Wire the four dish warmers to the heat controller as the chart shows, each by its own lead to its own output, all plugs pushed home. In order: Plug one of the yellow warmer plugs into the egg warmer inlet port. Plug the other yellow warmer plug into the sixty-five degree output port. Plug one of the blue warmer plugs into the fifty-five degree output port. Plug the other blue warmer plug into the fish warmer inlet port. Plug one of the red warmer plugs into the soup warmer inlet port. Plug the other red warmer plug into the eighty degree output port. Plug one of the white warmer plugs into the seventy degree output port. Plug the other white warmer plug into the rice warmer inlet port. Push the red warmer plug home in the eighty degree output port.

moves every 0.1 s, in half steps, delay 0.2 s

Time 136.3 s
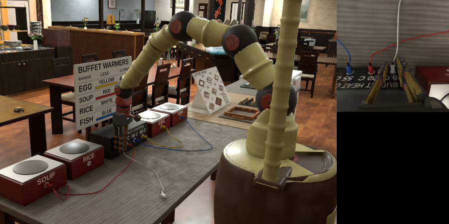C516 R450656622499600502453501412025e515514576

hold
hold
hold
hold
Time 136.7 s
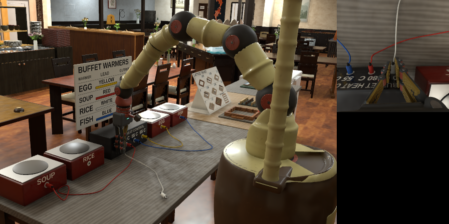C516 R451656622499600502453501412013e515514576

hold
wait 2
R500496500
R499494502500500497500
R499494502498498496500
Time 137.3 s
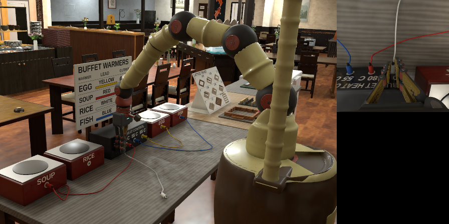C516 R451656622499600502453501412012e515514576

R496494502498498496500
R493492502498500499500
hold
R492492504
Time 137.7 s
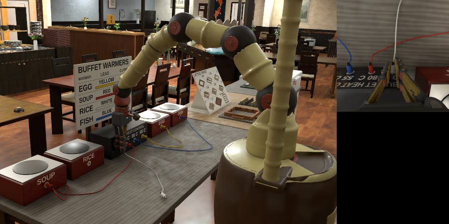C516 R450656622503600500453502412012e514515576

hold
R491492505
hold
hold
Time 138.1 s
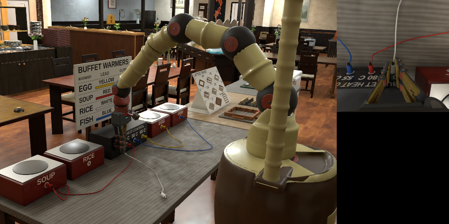C516 R450656622503600500453501412012e514516577

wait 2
R493494502
R494494501
R497494500
R500494497500498500500
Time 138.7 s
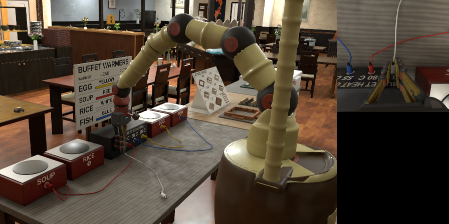C516 R450656622503600500453501412012e514516577

R501494496
R504494495
R505494494
hold
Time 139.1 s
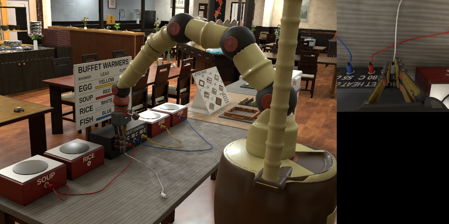C516 R450656622503600500453502412012e514515576

hold
R505494494500500500515
hold
hold
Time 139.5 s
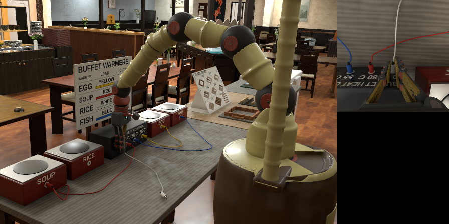C516 R450656622503600501453502412012e514515576

hold
hold
hold
hold
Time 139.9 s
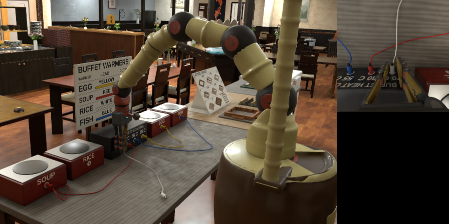C516 R451655621503600501453502412027e514515576

hold
hold
hold
hold
R503492500
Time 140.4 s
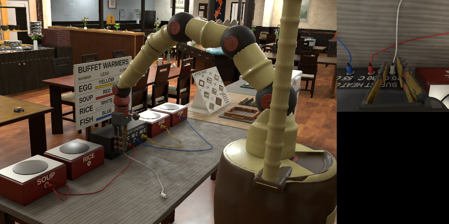C516 R451655622503600500453502412027e514515576

R503488500
R505476497
R512468495499498502500
R516456493499496502500
R524452489500492500500
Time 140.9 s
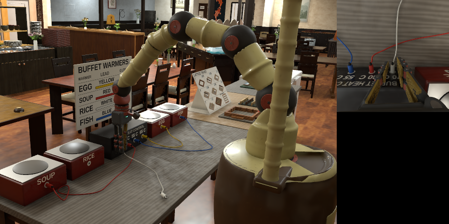C516 R451653621503600500453502411027e516512575

R532454483502482501500
R542466475500472500500
R542480467500466500500
R535490461498462499500
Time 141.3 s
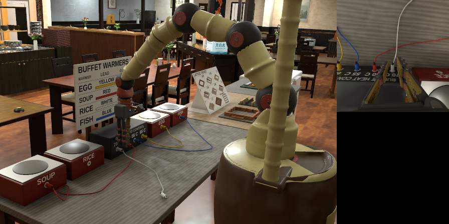C516 R456644619502600501462502408027e521503572

R530496457498460499500
R528496456498460499500
R527496458500462500500
R524494458500462500500
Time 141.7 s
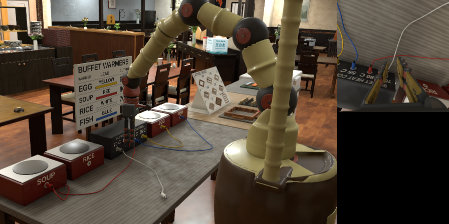C516 R463643611502600501487501401027e525498567

R524496458500460500500
R524496458500460500500
R524498458498460499500
R526496459498460499500
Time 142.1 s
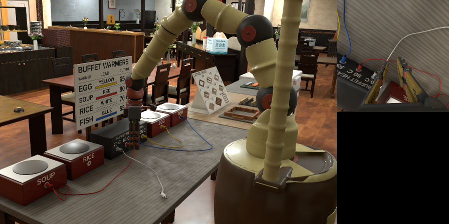C516 R468643602501600502515502401027e527494563

R527496460500460500500
R529494462500462500500
R527496460500462500500
R526498459498460499500
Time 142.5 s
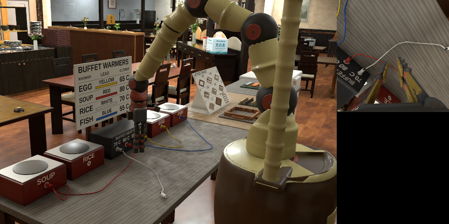C516 R473643594501600502541502409027e530491558

R524498458498460499500
R520496460500460500500
R523496457500460500500
R526496456500460500500
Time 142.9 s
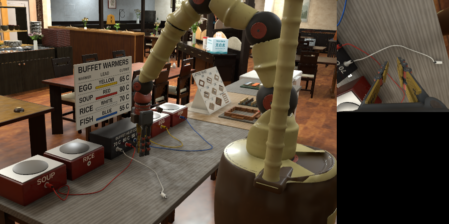C516 R477642586501600502564501424027e532488554

R527498455498462499500
R528498456497462500500
R526500456499460502500
R524498458500460500500
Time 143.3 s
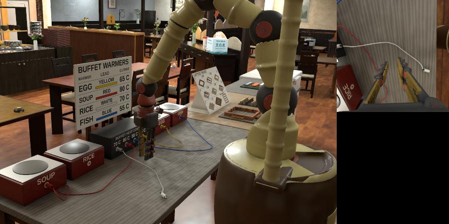C516 R482642577500600503583501444027e534485550

R521500458500460500500
R519500461500462500500
R521502458498460499500
R523502459498460499500
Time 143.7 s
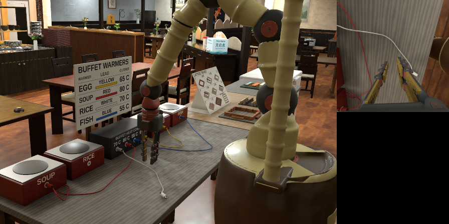C516 R486643568499600503595502469027e536484545

R524502458500460500500
R527504458499462502500
R526504456497460500500
R523504457498460499500
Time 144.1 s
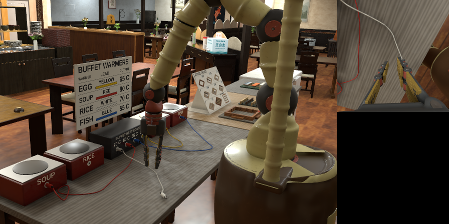C516 R491644560499600503600501496027e537482541

R523508457500460500500
R521512458500462500500
R523514462499464502500
R521514468499466502500
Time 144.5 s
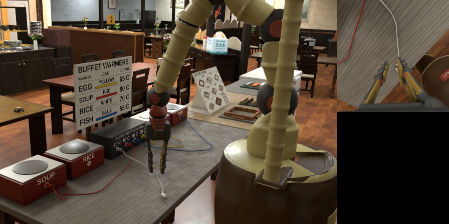C516 R495646552498600502597501524027e537482537

R520518470500470500500
R518520471498474499500
R513524477498480499500
R510524485499486502500
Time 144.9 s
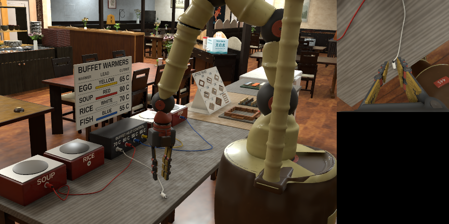C516 R498650545498600502589501545027e536484534

R506520492
R505512497
R503504500500500500500
hold
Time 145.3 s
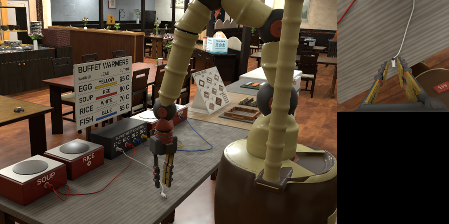C516 R500655542498600501585501553027e533487534

R503496500
hold
hold
R504498501
R504502501
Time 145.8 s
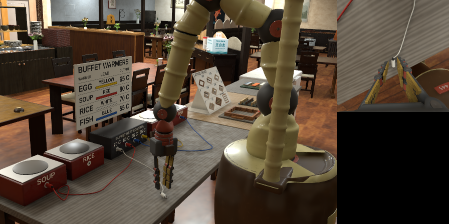C516 R500655542498600501585501553027e533487534

R504506501500498500500
R503510500
R503514500
R504520498
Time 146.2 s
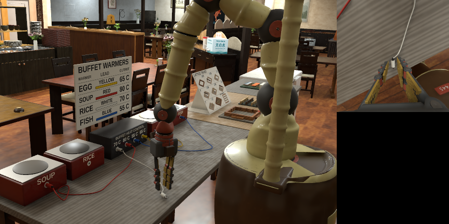C516 R500657542498600501585501553027e532488534

R506522499
R506522499
R502516501
R502512501
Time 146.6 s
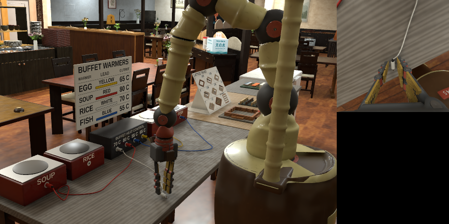C516 R500662542498600501585501553027e528491535

R502508501
R502504501
hold
hold
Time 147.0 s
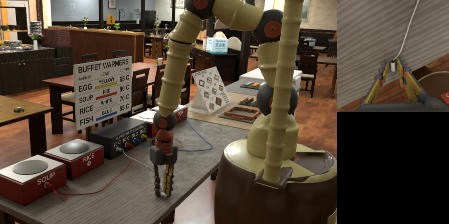C516 R500663542498600501585501553027e527493535

R500502500499498502500
hold
R500502500499500502473
R500502500
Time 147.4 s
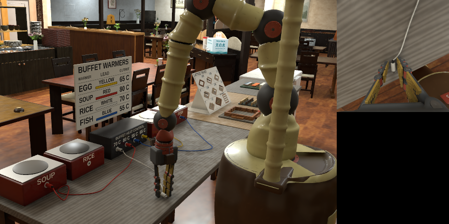C516 R500664542498600501584501554027e527493535

hold
hold
hold
hold
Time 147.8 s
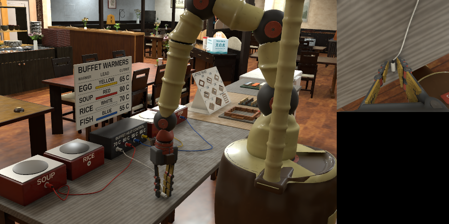C516 R500664542498600501585501553025e527493535

hold
hold
hold
R501500498
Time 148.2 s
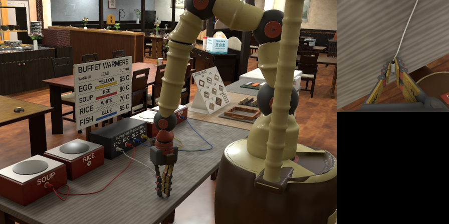C516 R500664542498600501585501553013e526493535

hold
hold
R501496498
R501492498
R500484500
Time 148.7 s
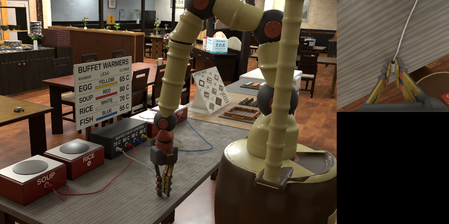C516 R500664542498600501585501553013e527493535

R500476503500502500500
R497466503500506500500
R495460503500512500500
R489456507500520500500
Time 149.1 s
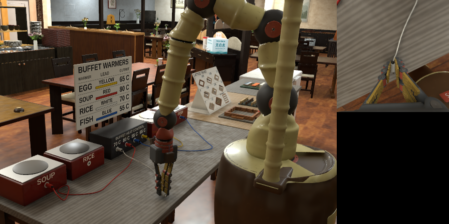C516 R500661542498600501585501553013e529490535

R487458510500526500500
R483462512498532499500
R480468512498534499500
R477476512500536500500
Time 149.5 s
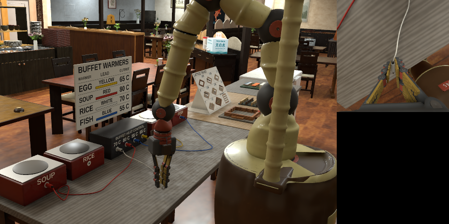C516 R497653543498600501592502540012e534485534

R476482514500538500500
R477488512500538500500
R478490511500538500500
R478492511502538501500
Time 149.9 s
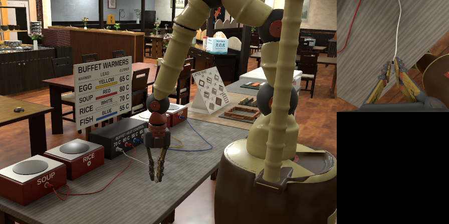C516 R492649545499600501599501515012e534484535

R480494509502538501500
R480496509500538500500
R478494511500538500500
R479494513500538500500
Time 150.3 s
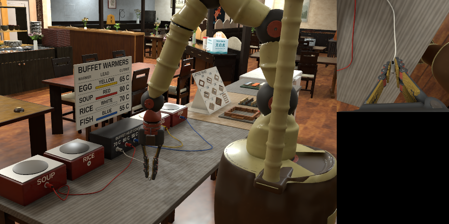C516 R487648547499600502599501489012e532485536

R479494513502536501500
R477492515500536503500
R479492513499538502500
R477494512500538500500
